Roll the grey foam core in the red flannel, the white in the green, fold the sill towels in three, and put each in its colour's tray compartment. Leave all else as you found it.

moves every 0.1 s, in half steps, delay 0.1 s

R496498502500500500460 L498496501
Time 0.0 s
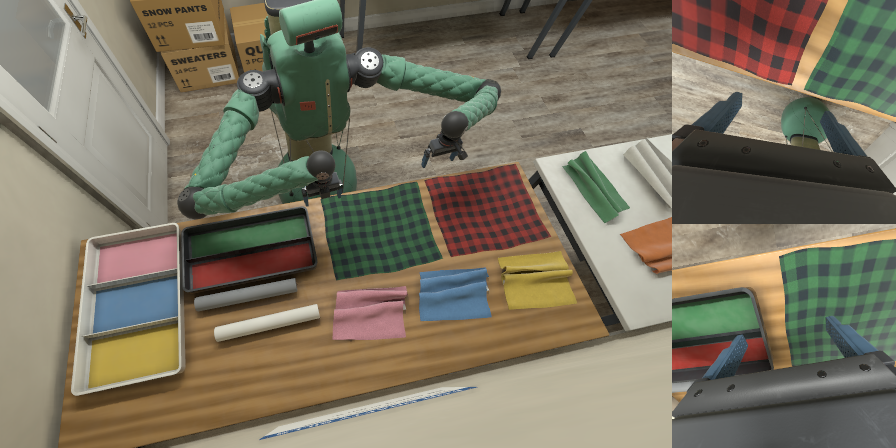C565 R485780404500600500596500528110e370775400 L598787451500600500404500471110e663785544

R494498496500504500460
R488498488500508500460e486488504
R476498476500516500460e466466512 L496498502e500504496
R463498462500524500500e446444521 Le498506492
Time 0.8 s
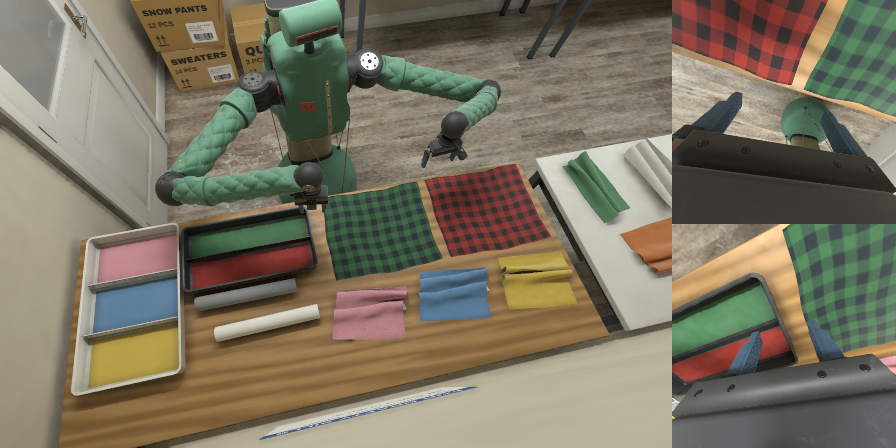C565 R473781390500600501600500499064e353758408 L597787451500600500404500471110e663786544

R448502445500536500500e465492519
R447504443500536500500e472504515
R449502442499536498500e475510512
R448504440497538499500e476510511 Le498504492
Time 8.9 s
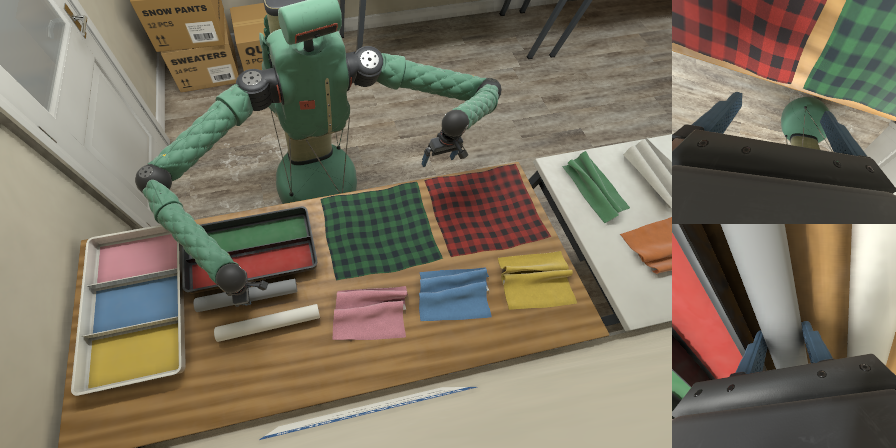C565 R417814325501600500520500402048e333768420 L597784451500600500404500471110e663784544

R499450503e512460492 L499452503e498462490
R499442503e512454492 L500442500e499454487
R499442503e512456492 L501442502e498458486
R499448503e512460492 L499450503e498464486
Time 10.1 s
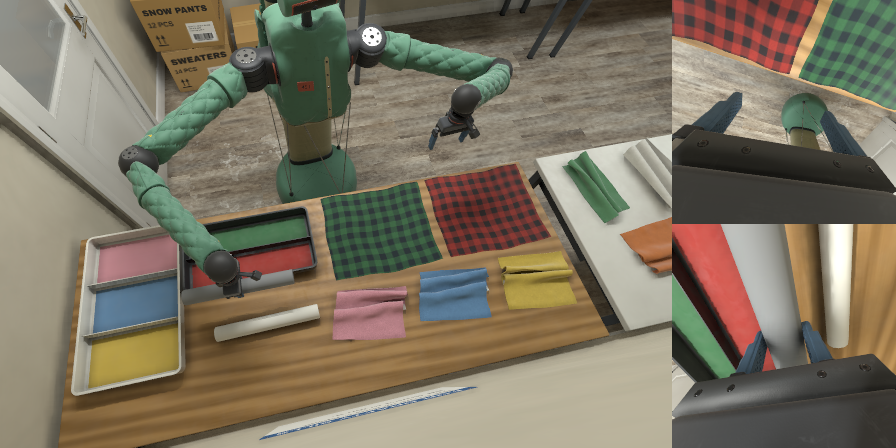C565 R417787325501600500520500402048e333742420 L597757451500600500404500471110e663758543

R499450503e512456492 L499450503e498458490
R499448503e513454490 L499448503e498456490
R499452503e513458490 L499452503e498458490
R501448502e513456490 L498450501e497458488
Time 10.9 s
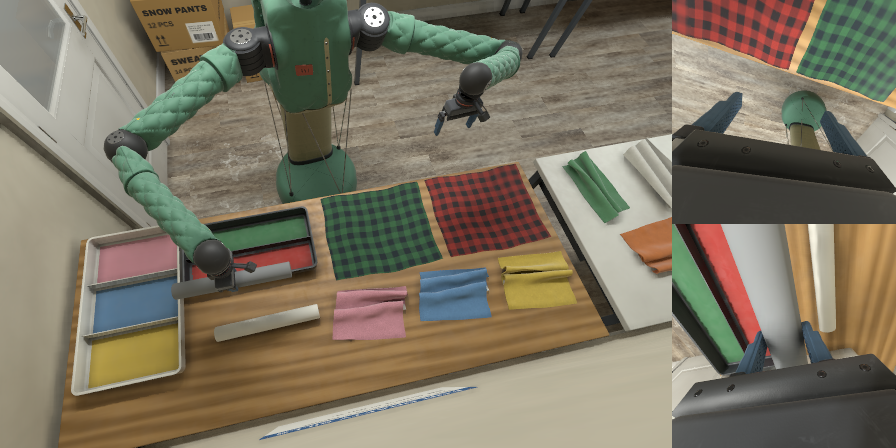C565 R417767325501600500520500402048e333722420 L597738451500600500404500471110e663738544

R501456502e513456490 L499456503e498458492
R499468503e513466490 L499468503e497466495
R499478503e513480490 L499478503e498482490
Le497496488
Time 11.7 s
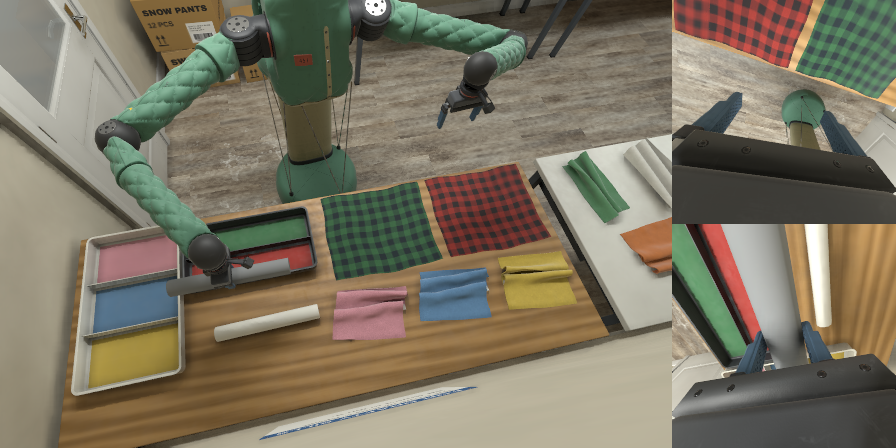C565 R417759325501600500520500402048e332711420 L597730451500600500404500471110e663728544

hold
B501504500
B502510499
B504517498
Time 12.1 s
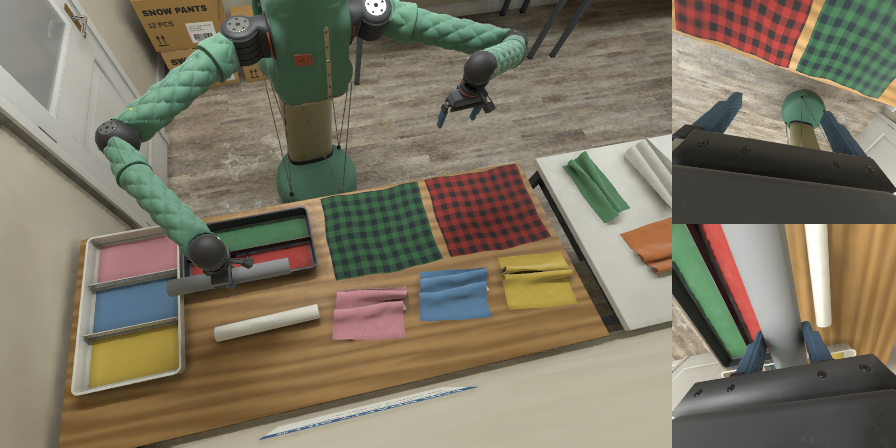C565 R418759325501600500520500402048e333711420 L598729451501600500404501471110e664728545

B506525497
B508532496
B510539495
B511545495
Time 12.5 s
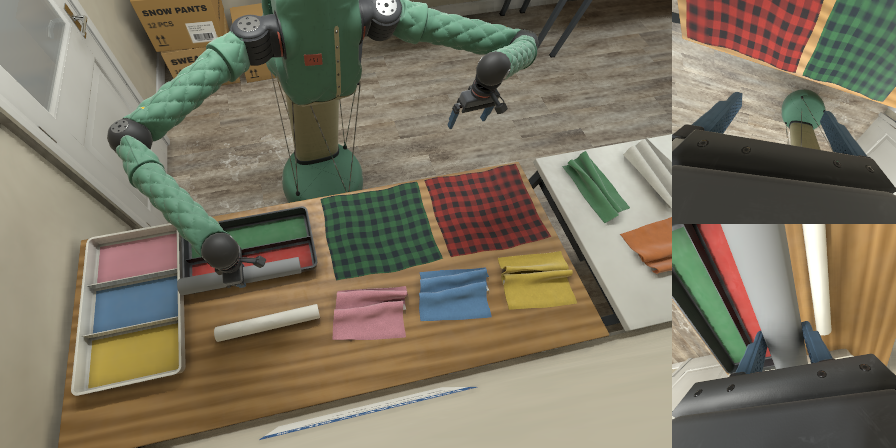C565 R427759326501600500519500402048e342711421 L608730450500600500404500472110e673728544

B512550495
B514555494
B515560494
B515564493
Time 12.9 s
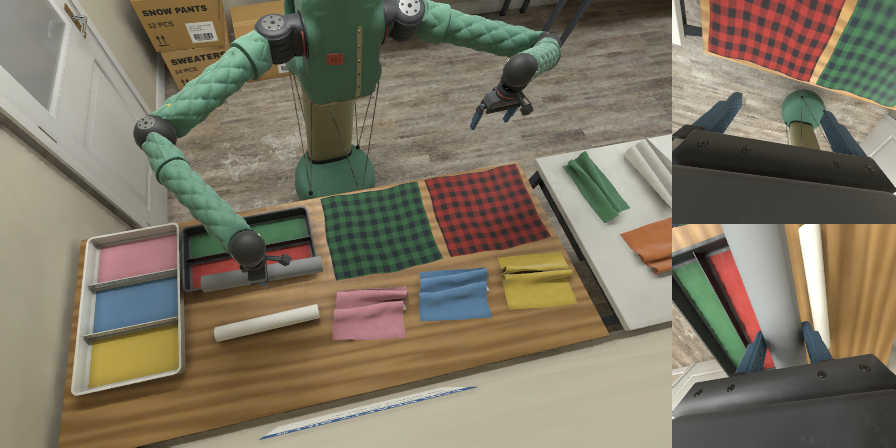C565 R445759328501600500517500402048e360711424 L628729448501600500404501474110e693728541

B516565493
B517566493
B517567493
B516567493
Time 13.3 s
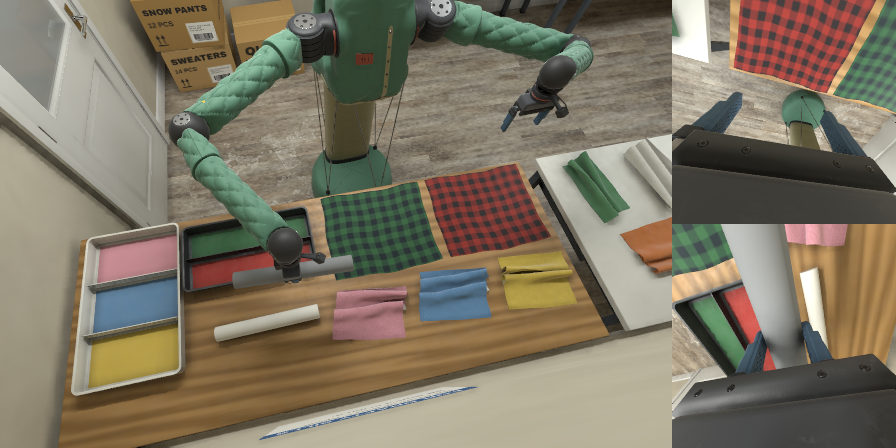C565 R468759329501600500516500401048e385711427 L654729446500600500403500476110e720728537

B516565493
B516565493
B515561494
B514557494
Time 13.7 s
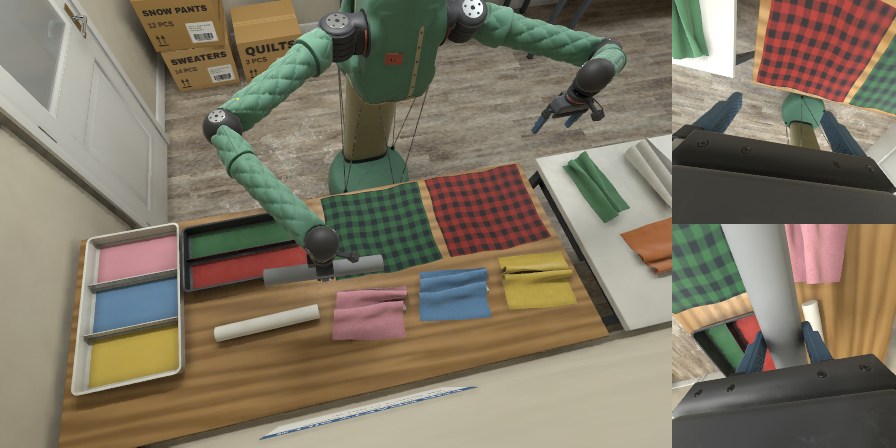C565 R491759331501600500513500401048e409711430 L679730444500600500403500478110e747728533

B513553494
B512547495
B510541496
B508535496
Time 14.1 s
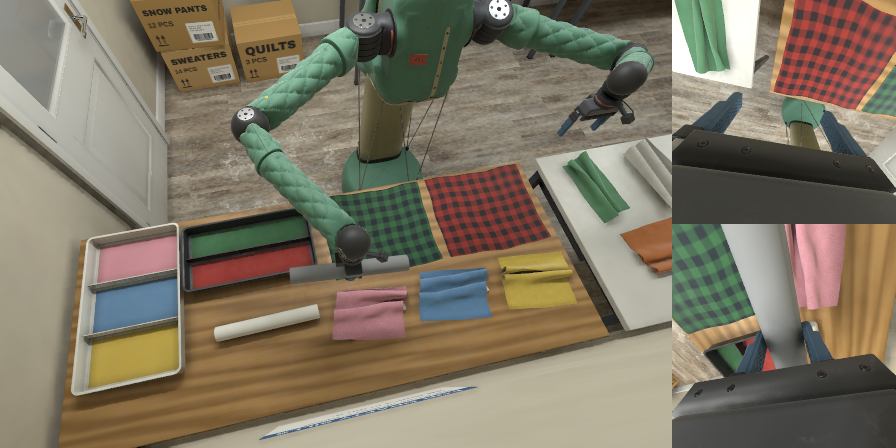C565 R509759331500600500512500401048e430711432 L699730441500600500402500479110e769728529

B507528497
B505521498
B503513499
hold
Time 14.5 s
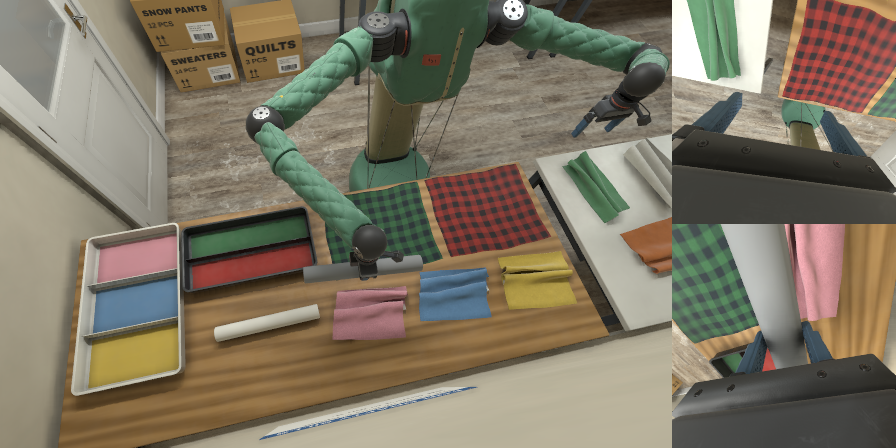C565 R518759331500600500511500401048e441711433 L709730440500600500402500480110e781728527

hold
hold
R511500510
R529502520
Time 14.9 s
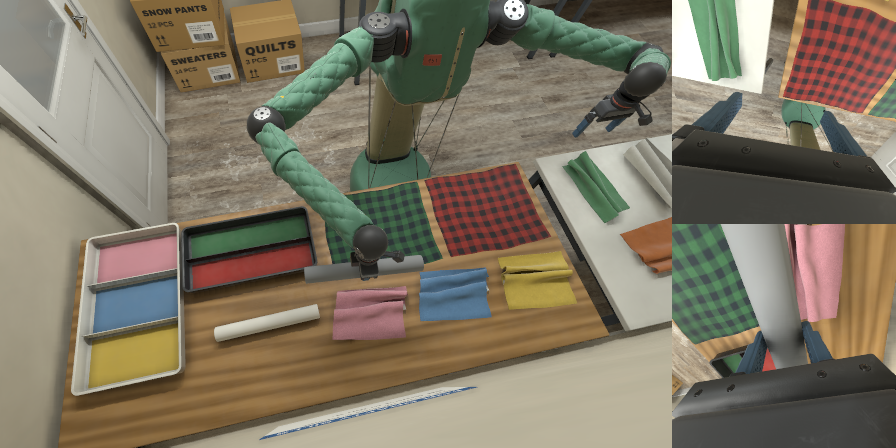C565 R518759331501600500511500401048e443711433 L709729440500600500402500480110e783728527

R548508537500498500500
R559512552
R570514565500498500500
R573514567500498500500
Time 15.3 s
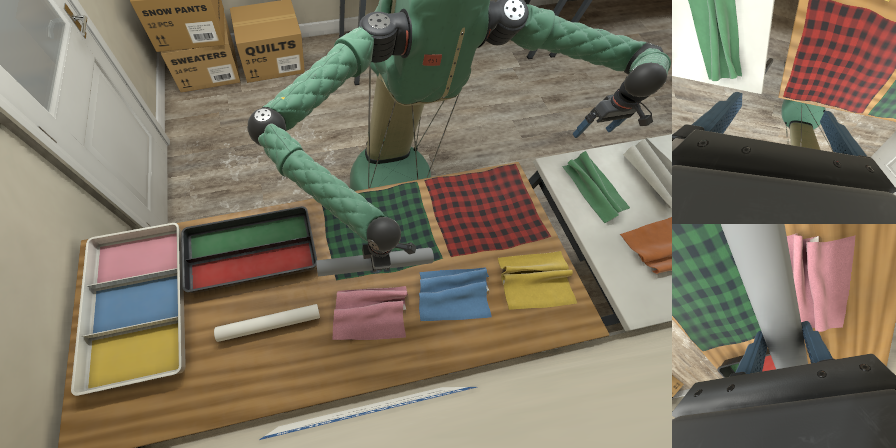C565 R529762339500600500512500401048e443712433 L709730440500600500402500480110e783728527

R581518570
R586522570502498499500e528510476
R584520567502496499500e530508475
R581518564e532510474
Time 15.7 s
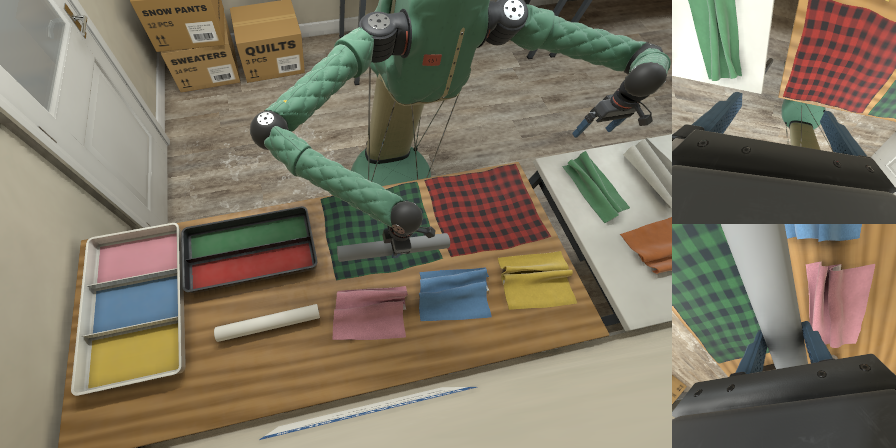C565 R545766353500600500513500401048e445714431 L709730440500600500402500480110e783728527

R583518569
R579520571500498500500
R584520571500496500500
R580518567
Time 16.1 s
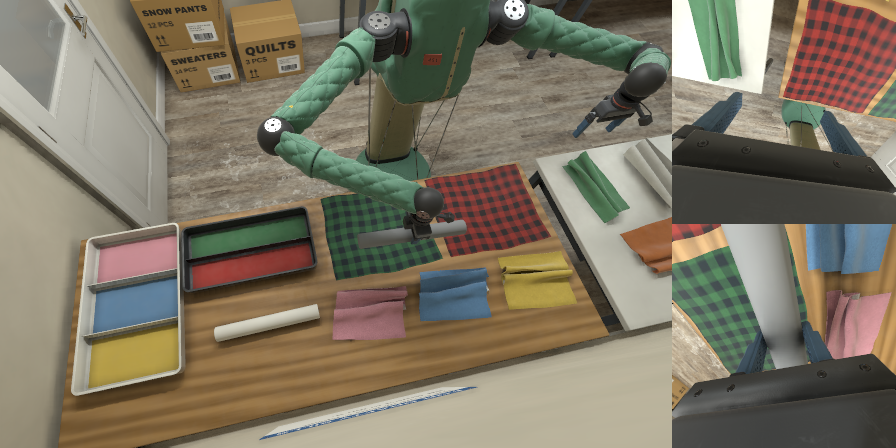C565 R563771367500600500515500401048e450716427 L709730440500600500402500480110e783728527

R581516566501498497500e550512466
R584516567
R583516565500498500500
R581516566500496500500
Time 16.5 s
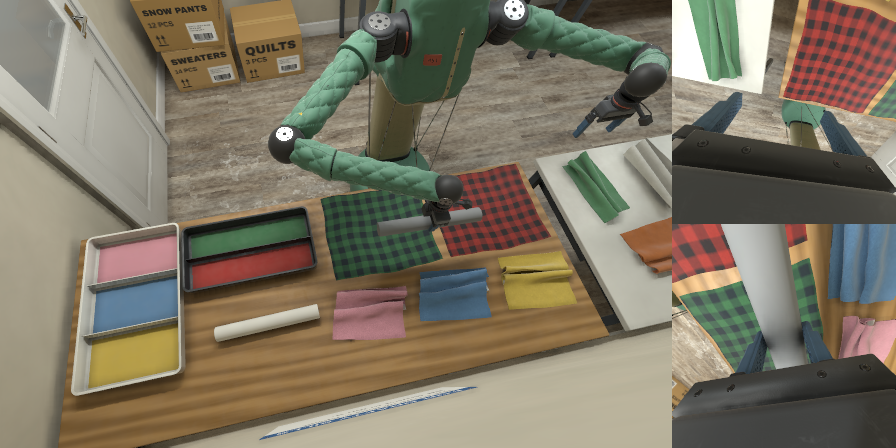C565 R582775382500600500517500401048e461719419 L709730440500600500402500480110e783728527

R581518566
R581522564
R583522565e575518463
R583520565500498500500
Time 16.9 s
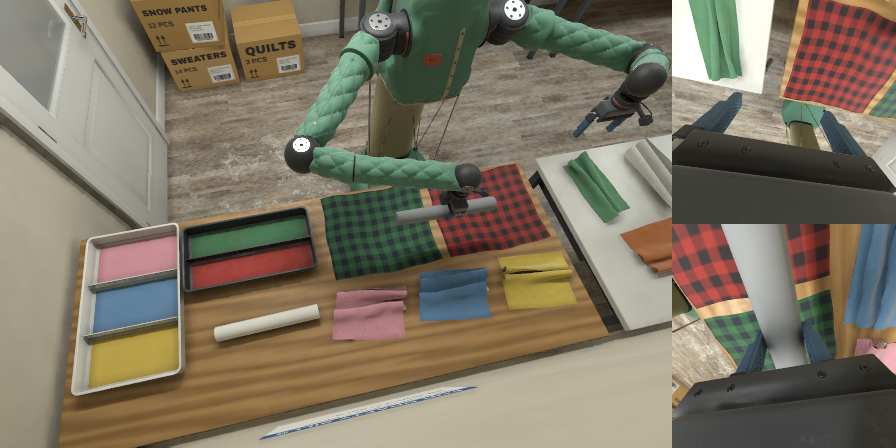C565 R597779393500600500518500402048e470722414 L709730440500600500402500480110e783728527

R584520562
R583524559
R587526559
R590528560499498498500
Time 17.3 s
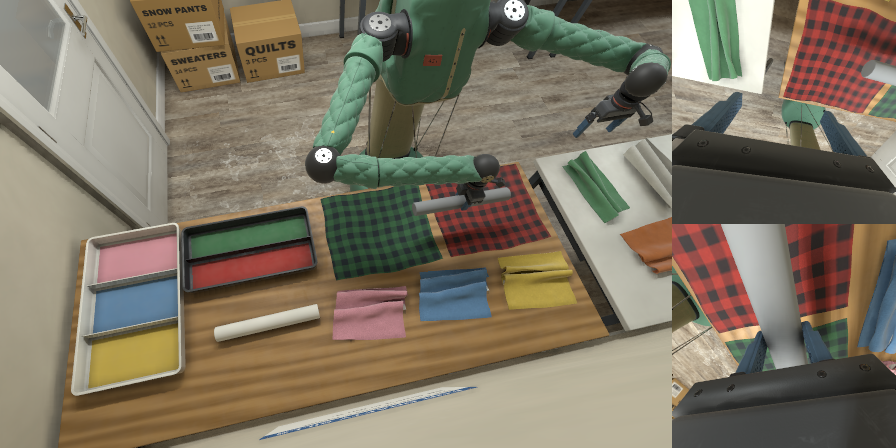C565 R617785407500600500519500402048e491727406 L709730440500600500402500480110e783728527

R586528557
R584528558e597524481
R583528556
R583532554
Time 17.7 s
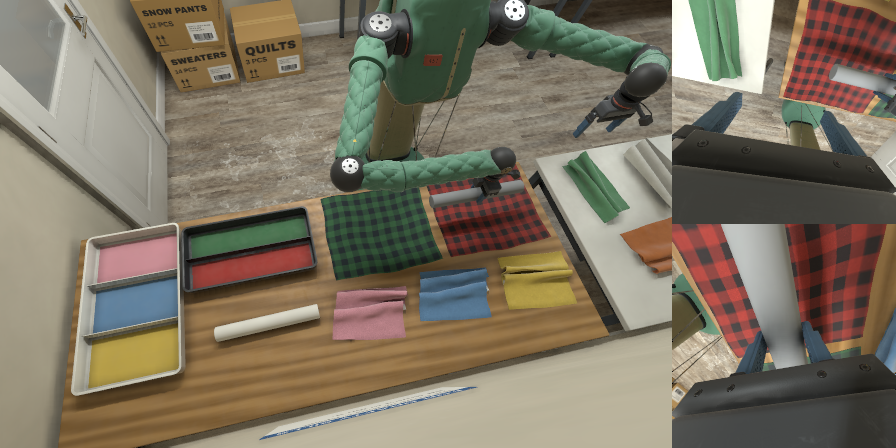C565 R635791418500600500520500402048e510731402 L709730440500600500402500480110e783728527

R578544554
R569552549
R546566532
R520574515
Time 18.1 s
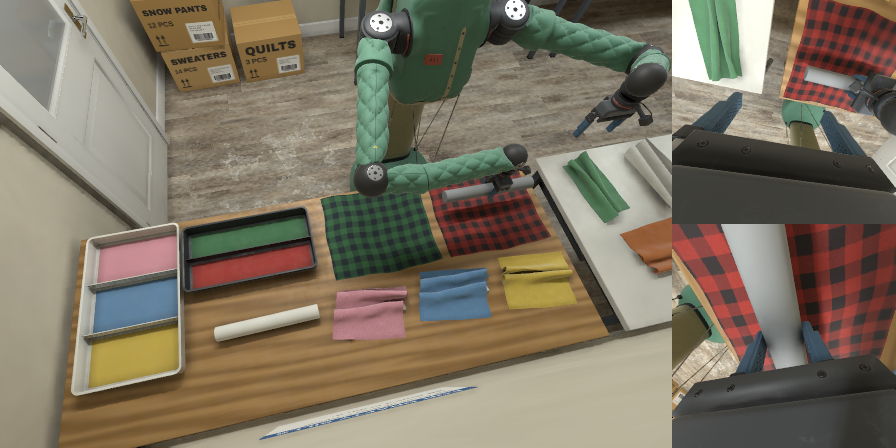C565 R649801427500600500520500402048e524737401 L709730440500600500402500480110e783728526

R502562504
R496542502
R496518502500498500500
hold
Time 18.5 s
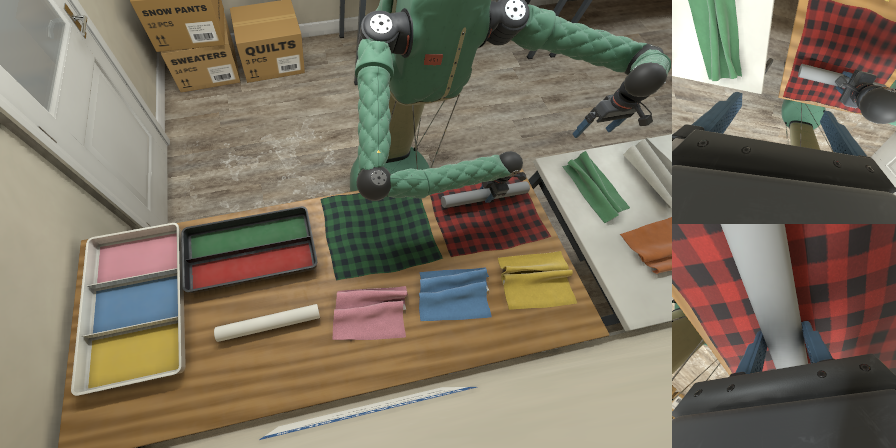C565 R650813428500600500520500402048e527745403 L709730440500600500402500480110e783728526

hold
hold
hold
R497498499
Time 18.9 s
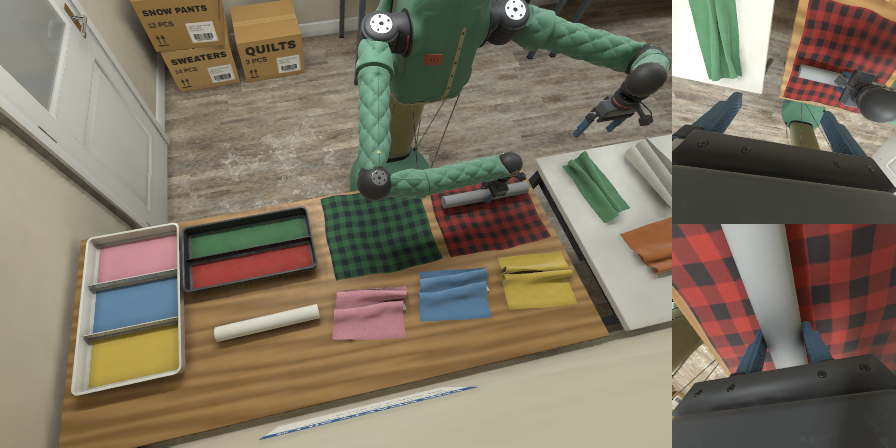C565 R650813428500600500521500402048e527745403 L709730440500600500402500480110e783728526

R497500499
R498502501
R498502501
R498502501
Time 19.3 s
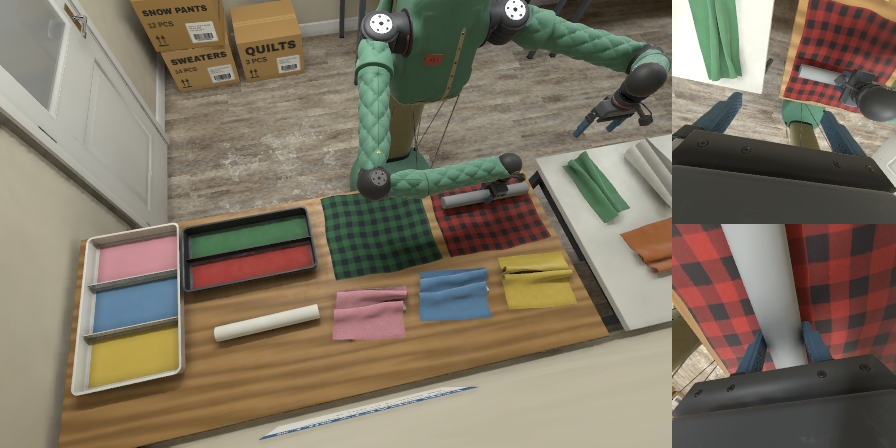C565 R650814427500600500521500402048e527745403 L709730440500600500402500480110e783728526

R498502501
R496504502
R496504502
R498504501
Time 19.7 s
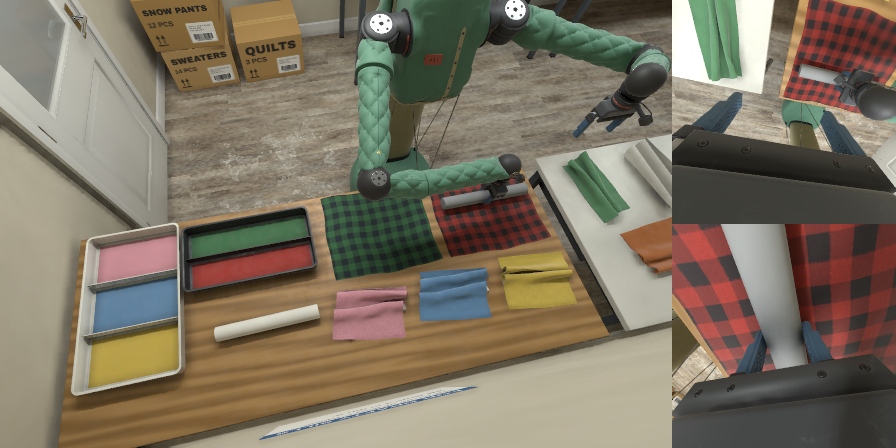C565 R650815427500600500521500402048e527746403 L709730440500600500402500480110e783728526

R500502500
R498502501
R498504501
R498504501
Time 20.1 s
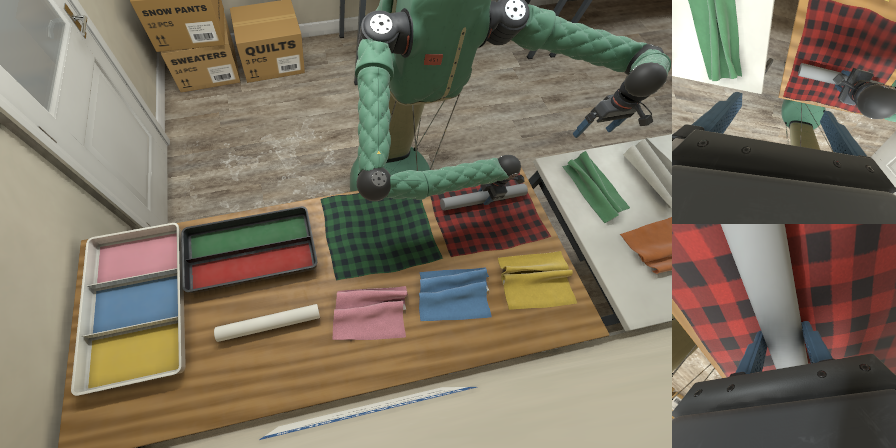C565 R650816427500600500521500402048e527746403 L709730440500600500402500480110e783728526

R498496501
hold
hold
R499498503
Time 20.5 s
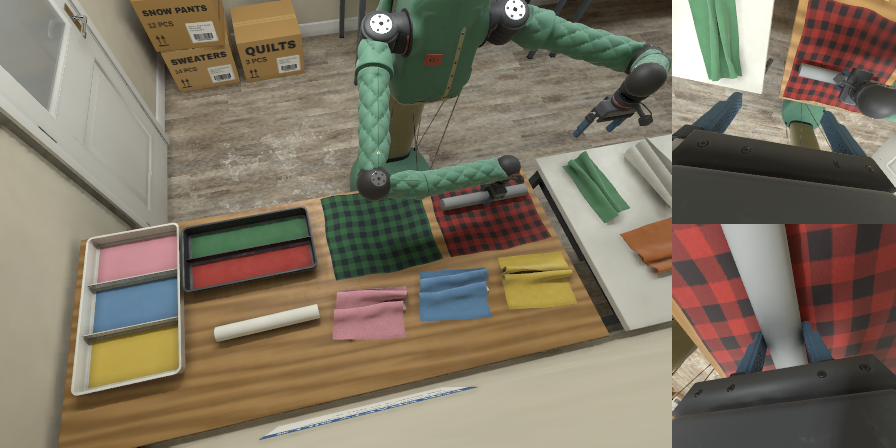C565 R650816427500600500521500402048e527746403 L709730440500600500402500480110e783728526

hold
hold
hold
R498498501500500500518
hold
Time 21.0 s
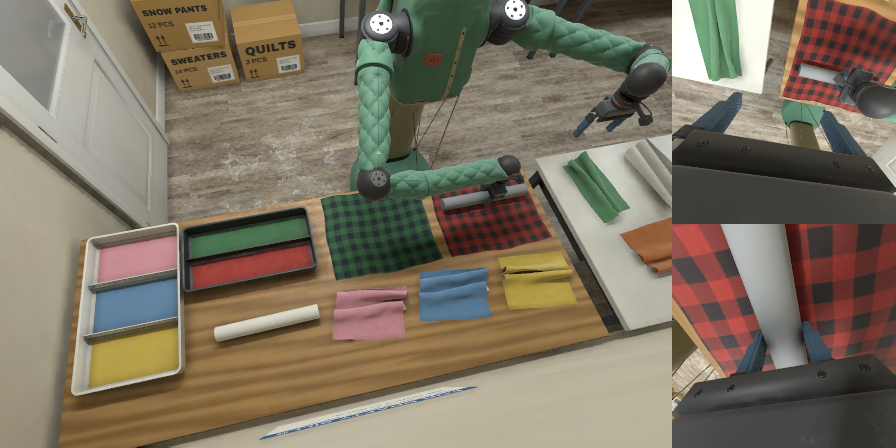C565 R650816427500600500521500402048e527746403 L709730440500600500402500480110e783728526

hold
hold
R499496503
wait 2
R496490502
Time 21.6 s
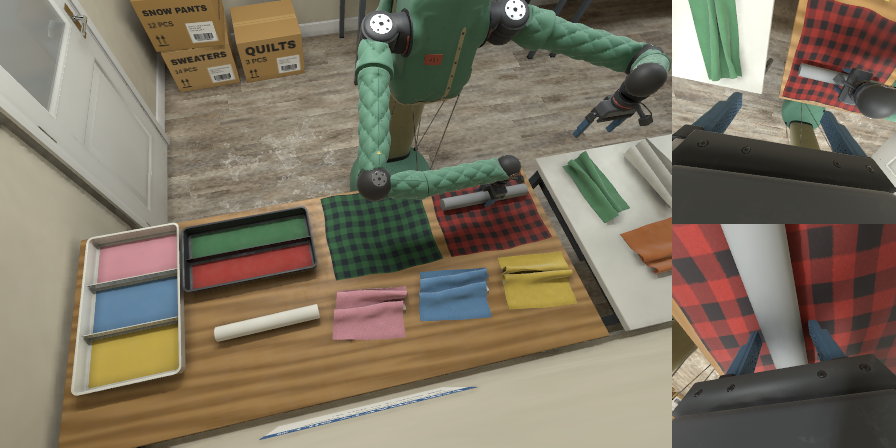C565 R651816427500600500521500402066e527746403 L709730440500600500402500480110e783728526

R496480502
R496466502
R496456502
R495452503
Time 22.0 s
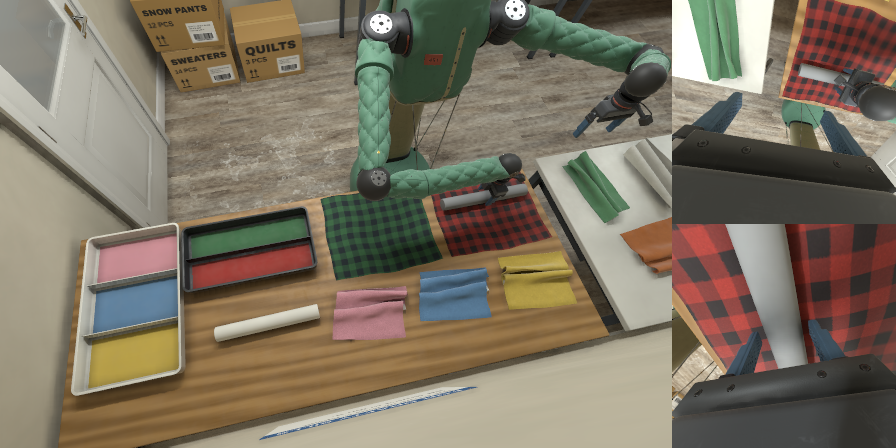C565 R650813427500600500521500402066e527745403 L709730440500600500402500480110e783728526

R495454503
R495460503
R496474502
R496486502
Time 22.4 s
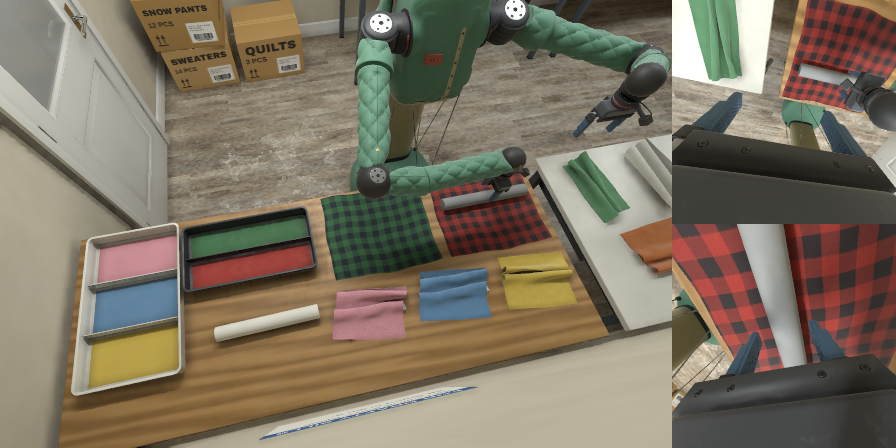C565 R650804427500600500521500402066e526740402 L709730440500600500402500480110e783728526

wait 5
R496498502
hold
hold
R497496504500500500496 L496498502500500500460
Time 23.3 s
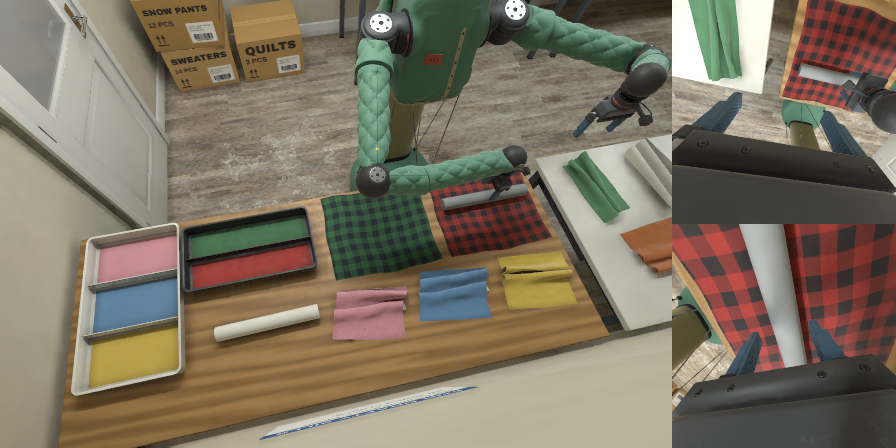C565 R649803427500600500521500402066e526740402 L709730440500600500402500480110e783728526

R494496505 L493502503500494500460
R490496507 L490508507500488500460e502494504
R485496509499500498496 L483518510500480500460e505482511
R479494512 L478526515500472500460e506478517
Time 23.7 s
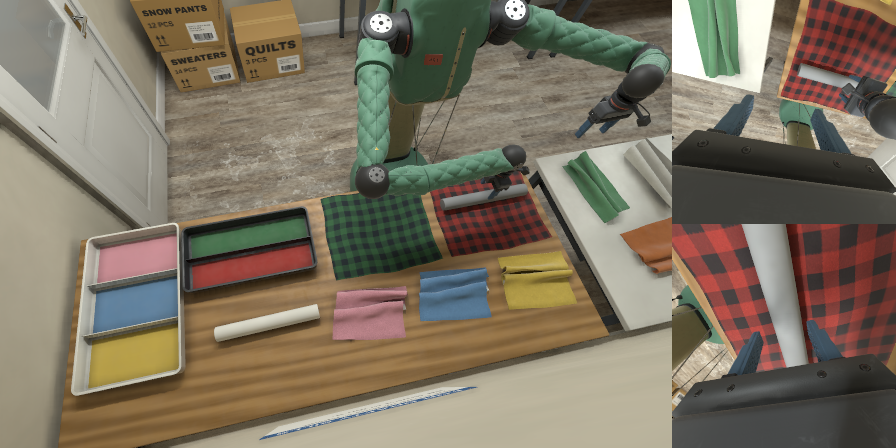C565 R648803428500600500521500402058e525740402 L708731440500600500403500475070e783727527

R474492514500500500496 L472534515500466500474e504484514
R472492515 L470540516500464500500e502494508
R473498517500500500496 L470544516500462500500
R473496517 L470540516500462500500
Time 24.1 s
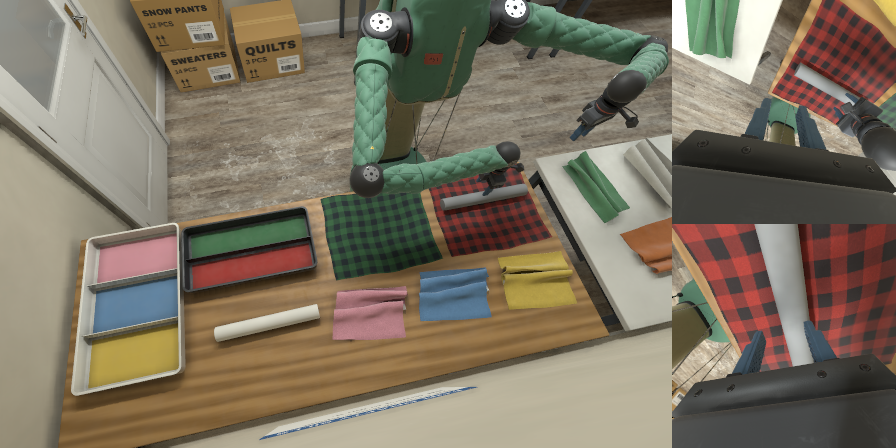C565 R643802431500600500521500402050e521739402 L703740443500600501412501452036e784723530

R473494517500500500496 L470538516498462501500
R473492517 L469542519500460500500
R474492519500500500496 L470542521500460500500
R474494519 L471542518500460500500
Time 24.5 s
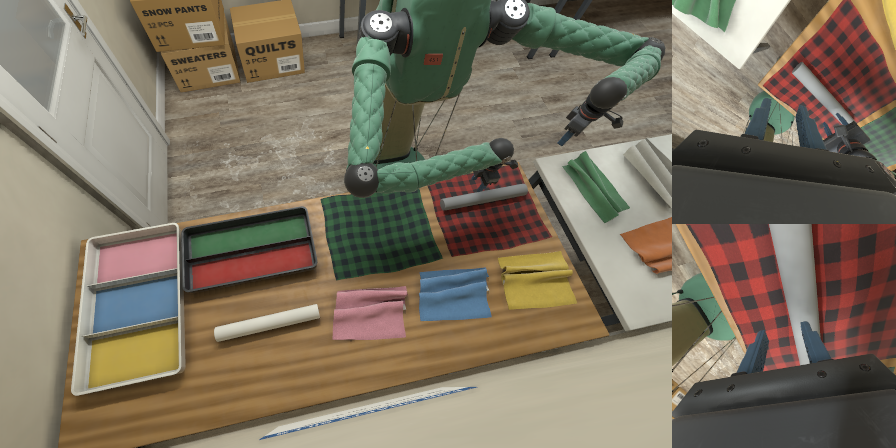C565 R638801434501600500521500402042e517739403 L697749446500600501429501430036e784726531

R473496517500500500496 L470542516500462500500
R473498517 L469544514500462500500
R471500518 L468544517500460500500
R471502518 L468544517499460498500
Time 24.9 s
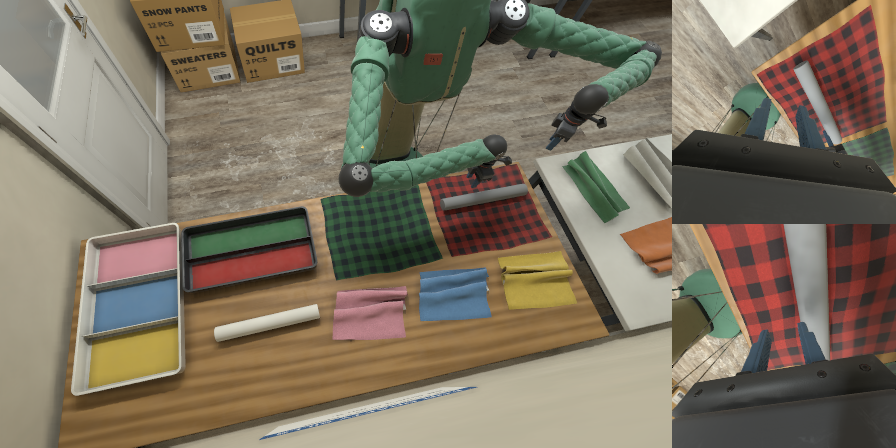C565 R633801437501600500521500402038e512739403 L692758449500600501451501413036e783729531

R473504517 L468544517499462498500
R475506518 L470546516500462500500
R476508520502500499503 L470544516498462501500
R478510519 L468544517498462501500
